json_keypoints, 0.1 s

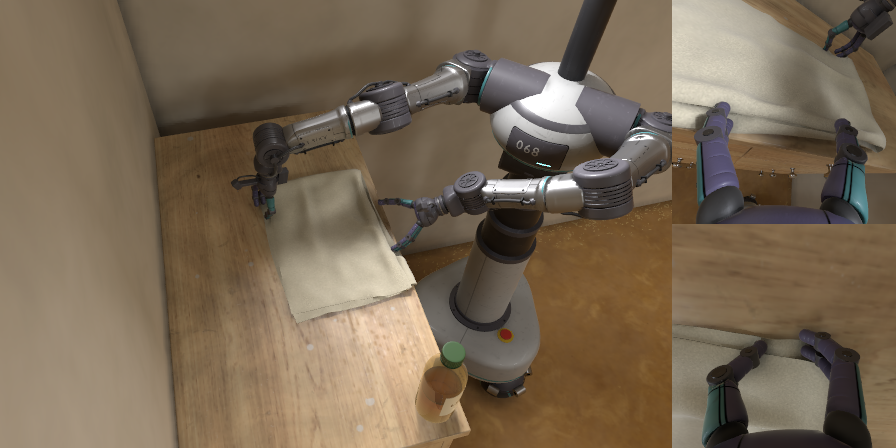R 431 -431 893, 12 -12 -98, -53 -84 4, 27, tips 0 -20 96, 8 18 97, -8 19 96. L 351 -185 912, 51 -72 -47, -63 -68 37, 83, tips 0 49 96, 8 -48 97, -8 -48 97. Camera 1003 78 1790, -54 -32 -78, -51 86 0
{"right": {"points": [415.8, -416.8, 1010.9, 443.1, -411.8, 891.9, 418.2, -451.1, 893.6], "thumb": [0.0, -19.6, 95.7], "index": [7.6, 17.7, 96.6], "middle": [-7.6, 18.8, 96.2]}, "left": {"points": [289.9, -98.5, 968.5, 318.2, -220.3, 930.7, 383.4, -149.7, 893.0], "thumb": [0.0, 49.2, 96.2], "index": [7.6, -48.5, 97.1], "middle": [-7.6, -48.1, 96.6]}}

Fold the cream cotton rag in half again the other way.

{"right": {"points": [413.3, -419.8, 1006.7, 437.6, -417.4, 887.6, 418.2, -451.2, 889.3], "thumb": [0.0, -15.6, 95.7], "index": [7.6, 12.7, 96.6], "middle": [-7.6, 14.8, 96.2]}, "left": {"points": [290.7, -98.6, 966.5, 318.5, -220.5, 928.8, 383.3, -150.2, 890.2], "thumb": [0.0, 49.4, 96.0], "index": [7.6, -48.4, 97.1], "middle": [-7.6, -53.4, 95.1]}}
